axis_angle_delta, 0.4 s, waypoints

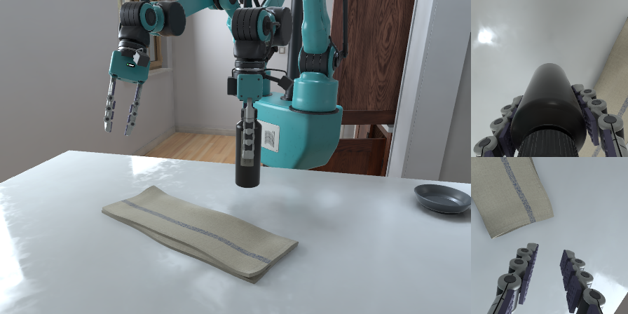R 723 234 1172, 32 20 -93, 93 -27 26, 30. L 494 423 1137, -1 0 -100, 56 83 -1, 56. Camera 956 1047 1374, -54 -78 -32, -83 56 2

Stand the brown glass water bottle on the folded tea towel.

right position: 0.0 0.0 0.0; rotation: 0.11 0.97 0.22 0.1
left position: 13.5 2.8 0.1; rotation: 0.25 -0.97 -0.03 0.6; gripper: 4.2
